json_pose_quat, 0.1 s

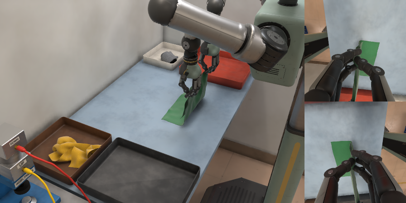R 348 -121 187, -4 0 -100, -100 3 4, 0, tips 0 -10 145, 23 -1 144, 0 9 147, -23 -2 145. L 354 118 186, -5 0 -100, 100 -2 -5, 0, tips 0 6 145, 23 6 144, 0 -11 148, -23 2 145. Base. Camera -25 1227 933, 37 -74 -56, -89 -45 0
{"right": {"position": [0.348, -0.121, 0.187], "rotation": [0.015, 0.697, -0.717, -0.014], "gripper": 0.000, "thumb": [0.000, -0.010, 0.145], "index": [0.023, -0.001, 0.144], "middle": [0.000, 0.009, 0.147], "ring": [-0.023, -0.002, 0.145]}, "left": {"position": [0.354, 0.118, 0.186], "rotation": [0.018, -0.714, -0.699, 0.016], "gripper": 0.000, "thumb": [0.000, 0.006, 0.145], "index": [0.023, 0.006, 0.144], "middle": [0.000, -0.011, 0.148], "ring": [-0.023, 0.002, 0.145]}, "base": [0.000, 0.000, 0.000]}

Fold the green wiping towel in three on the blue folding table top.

{"right": {"position": [0.336, -0.121, 0.172], "rotation": [0.026, 0.696, -0.717, -0.022], "thumb": [0.000, 0.002, 0.139], "index": [0.023, -0.002, 0.144], "middle": [0.000, 0.000, 0.144], "ring": [-0.023, -0.005, 0.143]}, "left": {"position": [0.340, 0.117, 0.172], "rotation": [0.027, -0.714, -0.699, 0.028], "thumb": [0.000, -0.004, 0.140], "middle": [0.000, 0.000, 0.144], "ring": [-0.023, 0.004, 0.144]}}
